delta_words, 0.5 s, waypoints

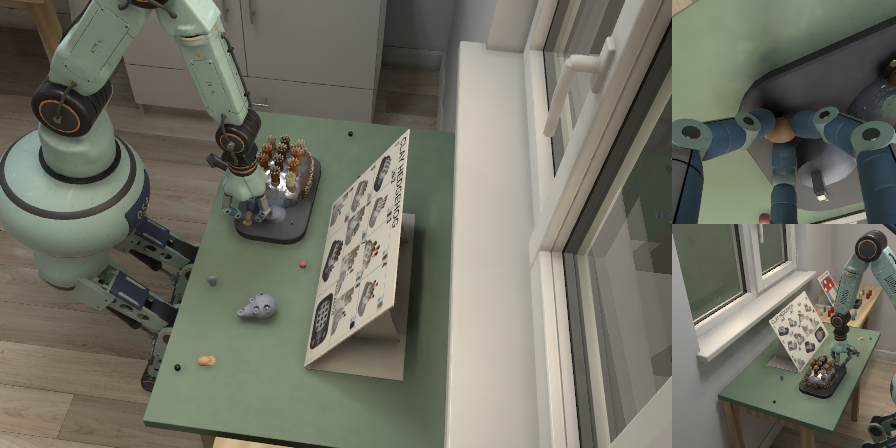R -169 1169 968, 0 100 0, 90 0 44, 14, tips 0 -16 145, 12 8 144, -13 8 145. Base. Camera 1210, 2 78 63, 100 -2 0

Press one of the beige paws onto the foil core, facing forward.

R right 0 tipaway 0 close 14t500503499i496497498m506497497 B500500500
